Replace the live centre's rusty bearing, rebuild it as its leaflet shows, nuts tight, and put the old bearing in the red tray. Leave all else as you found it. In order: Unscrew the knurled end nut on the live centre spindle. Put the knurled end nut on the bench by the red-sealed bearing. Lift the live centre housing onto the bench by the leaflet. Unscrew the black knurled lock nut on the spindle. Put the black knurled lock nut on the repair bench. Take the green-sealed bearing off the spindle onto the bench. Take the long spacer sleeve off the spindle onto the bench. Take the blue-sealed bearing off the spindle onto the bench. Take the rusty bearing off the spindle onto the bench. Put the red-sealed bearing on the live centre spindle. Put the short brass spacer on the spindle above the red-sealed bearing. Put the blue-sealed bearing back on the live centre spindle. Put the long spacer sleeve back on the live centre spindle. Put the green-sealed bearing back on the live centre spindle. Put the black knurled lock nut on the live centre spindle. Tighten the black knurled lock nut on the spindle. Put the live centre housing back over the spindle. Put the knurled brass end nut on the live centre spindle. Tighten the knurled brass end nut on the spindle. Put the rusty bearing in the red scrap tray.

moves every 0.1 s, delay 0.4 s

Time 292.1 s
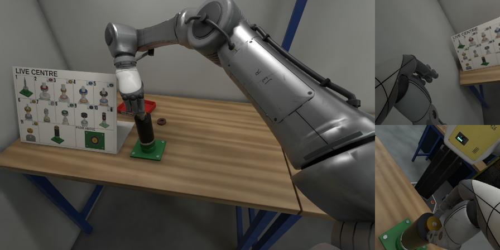C541 R463593368501600500519499402012t515531634i518571635m507547573r489544565e522524345 L345514279500600501534500406104t509510633i525388635m507387635r489387631e359519187 E480541

R502499498500557501500t505539483r500501499
R502499498500557501500t505539483r500501499
R501499498500558502500t505539483
R501499498500558502500t505539483
R501499497500557501500t505539483i507465484
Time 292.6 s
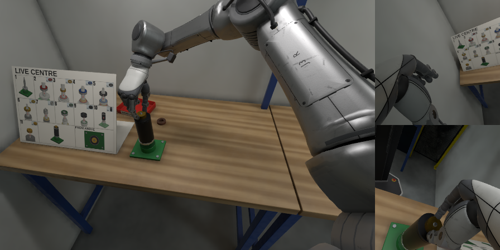C541 R462592368501600500436501423013t515530634i516571635m507548569r489545561e546512346 L345514278500600500534500406104t509510633i525388635m507387635r489387631e359519186 E480541

R500499497500557501500t505539483
R498498497501553502500t505539483
R497496497502538502500t505539483e474470478
R500498498501522500500t505539483e487487490
R504501498501514498500t505542482
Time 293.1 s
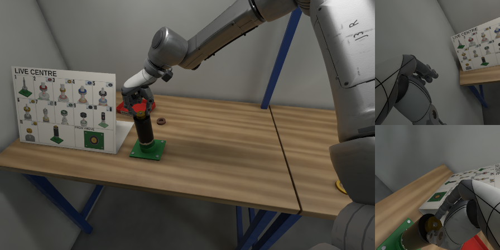C541 R462592369500600499401501514013t515530634i516570635m507548568r489546560e553493336 L344514278500600500534500406104t509510633i525388635m507387635r489387631e358519187 E480541

R503500497501512499500t505540483
R502500497501512499500t505539483e494499499
R502500498500512500500t505539483i507465483
R501500498500511500500t505539483
R501500497500511500500t505539484e493501500
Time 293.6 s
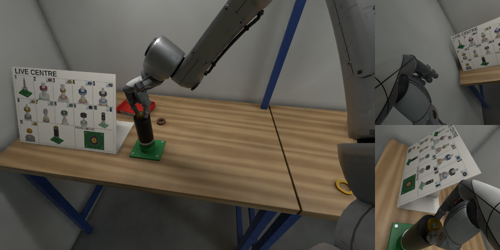C541 R462592369499600500421499561013t515529634i516569635m507548568r489546560e548485330 L344514279500600500534500406104t509510633i525388635m507387635r489387631e359519187 E480541

R501500497500512499500t505539484e494502501
R501500498500517500500t505539484e493504502
R500500499500533500500t505539484e487510506
R501500499500548500500t504539483e477514508
R501500498500556499500t505539483
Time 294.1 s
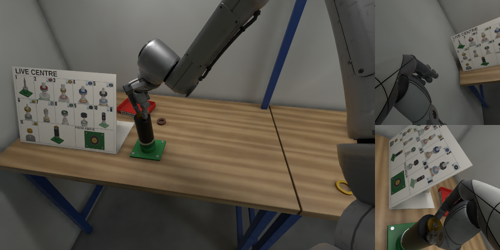C541 R462592369499600500435499576013t515530634i516570635m507548568r489546560e546485331 L345514279500600500534500406104t509510633i525388635m507387635r489387631e359519187 E480541

R500500498500555499500t505539483
R500500497500547498500t505539483
R501500497500536499500t505539483
R501500497501526499500t504539484
R501499498500520499500t504538484
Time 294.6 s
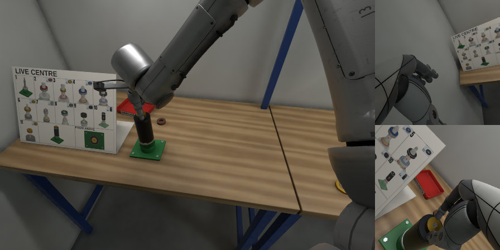C541 R462592369499600500501500600013t515529634i516570635m507548568r489546560e533488331 L344514279500600500534500406104t509510633i525388635m507387635r489387631e359519187 E480541

R500499498500517499500t504538484
R500500497500516500500t504538484
R500500498500516500500t504538484e483506496
R500500498500516500500t504538484
R500499498500516500500t504538484
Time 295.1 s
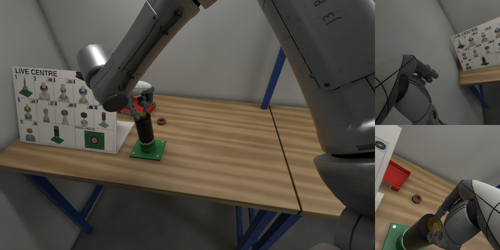C541 R463592369500600500552500586013t515530634i516570635m507548568r489546560e521490328 L345514279500600500534500406104t509510633i525388635m507387635r489387631e359519187 E480541

R500500498500516500500t504538484
R500500498500516500500t504538484
R500500498500516500500t504538484
R500500498499516500500t504538484
R500499498499516500500t504538484
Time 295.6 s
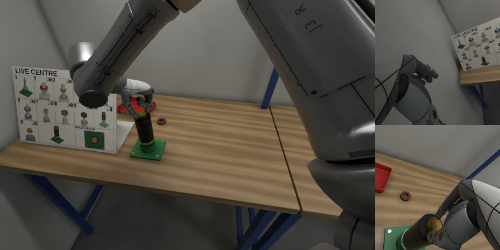C541 R463592369500600501576499565013t515530634i516570635m507548568r489546560e515493326 L345514279500600501534500406104t509510633i525388635m507387635r489387631e359519187 E480541

R500499498500516500500t504538484e486509498
R500499498500516500500t504538484e483507495
R500499498500516500500t504538484
R500500498500516500500t504538484
R500500498500516500500t504538484
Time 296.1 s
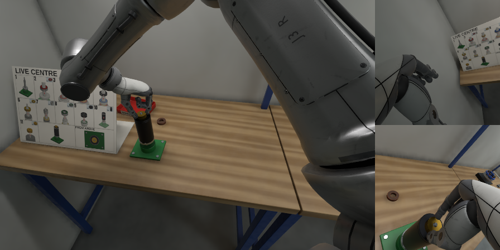C541 R463592369500600500590499544013t515530634i517570635m507548568r489546560e510496326 L345514279500600500534500406104t509510633i525388635m507387635r489387631e359519187 E480541

R500500498500516501500t504538484
R500500498500516501500t504538484
R500500498500517500500t504538484
R500500499500517500500t504538484
R501500499500516500500t504538484e490512500
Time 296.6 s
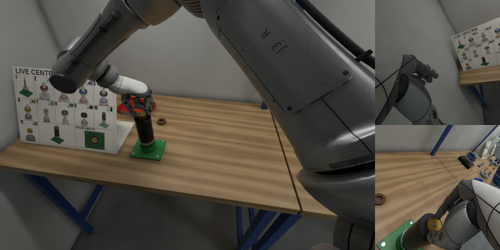C541 R463593369501600500598499518013t515530634i517570635m507548568r489546560e505500326 L345514279500600501534500406104t509510633i525388635m507387635r489387631e359519187 E480541

R501500499499516500500t503538484e488510496
R500500499500515500500t504538484e484508492
R500500499500509501500t504538484
Rt504538484
Rt504538484
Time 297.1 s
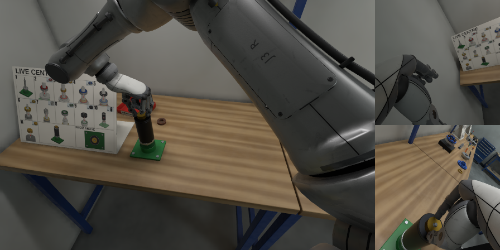C541 R463592369501600501599499490013t515530634i517570635m507548568r489546560e502504326 L345514279500600501534500406104t509510633i525388635m507387635r489387631e359519187 E480541

R501499499500501500500t504538484
R501499499500500500500t502526492i503476491
R501500499500498500500t500506499i500494499
R501499499500496500500t500499500i501500500
R500499499500492500500i501501500
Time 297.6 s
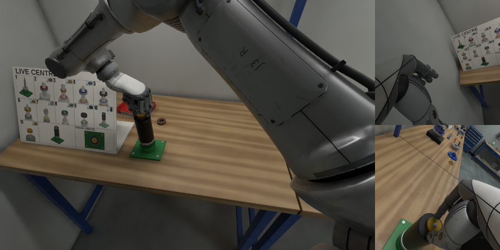C541 R463593369501600500598500480013t515530634i517570635m507548568r489546560e500505325 L345514279500600500534500406104t509510633i525388635m507387635r489387631e359519187 E480541

R501500499500485500500
R501499499500474501500t500499500i500500499e503486493
R502499499500465501500t499496500i500502500
R502499499501460500500t499492499i500506500m500499504r500498504
R502499499501459500500t499495499i499507500m500498507r500497507
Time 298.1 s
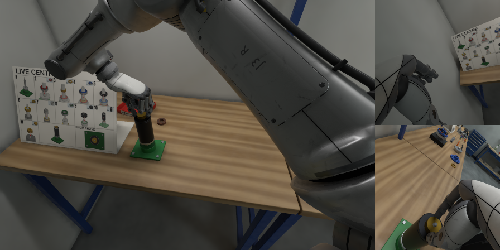C541 R463593369501600500599499489016t515528634i517573635m507548568r489546560e501503324 L345514279500600501534500406104t509510633i525388635m507387635r489387631e359519187 E480541

R502499499500459500500t500498500m500498508r500497507e517478495
R502499500500459501500i499501500m500500507r500499506
R501499499500459501500i500498500m500501505r500500504
R501499498500464501500t500501500r500501503
R502499499500478501500
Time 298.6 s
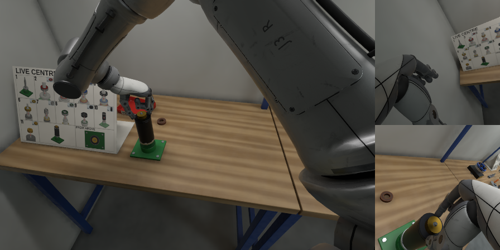C541 R463593369501600500582499557026t514522634i516581635m507546575r489543567e508491321 L345514279500600500534500406104t509510633i525388635m507387635r489387631e359519187 E480541

Rm500500501
hold
hold
Rt500502500i500499500
Rt501505500i500495500
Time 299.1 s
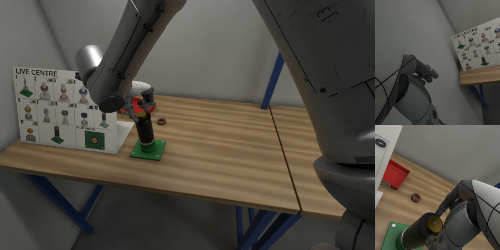C541 R463593369501600500545499589025t514522634i516579635m507547580r489544571e517485321 L345514279500600501534500406104t509510633i525388635m507387635r489387631e359519187 E480541

Rt501508500i500492500
Rt502510500i500490500
Rt500502500i500499500
Rt500506498i501493498m500500499r500500499
R501500499500502500500t500507498i501492498m500500497r500500498
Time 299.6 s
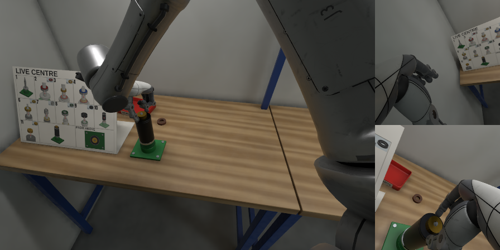C541 R463593369500600500545500589020t515526634i516577635m507547580r489544571e517485321 L345514279500600501534500406104t509510633i525388635m507387635r489387631e359519187 E480541

R501499499500507500500t501511497i502488497r500500497e490503497
R501499499500512500500t501512497i502487497m500500497r500500497
R501499499500515500500t501513497i501487497m500500497
R501499500500516500500t501514497i501486497r500501498
R501499500500516500500t501515496i501485496
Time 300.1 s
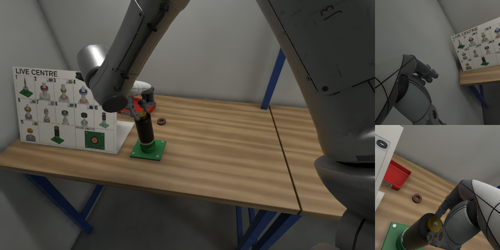C541 R463593369500600500547499588014t515530634i517573635m507547578r489544570e516485321 L345514279500600500534500406104t509510633i525388635m507387635r489387631e359519187 E480541

R501499499500515500500t501516496i502484496m500500499
R501499498500515500500t502518495i502483495r500500499
R502499498500514500500t502519495i502482495
R501499499500511500500t502520494i502481494m500501499r500500499
R501499499500508500500t502521494i502480494
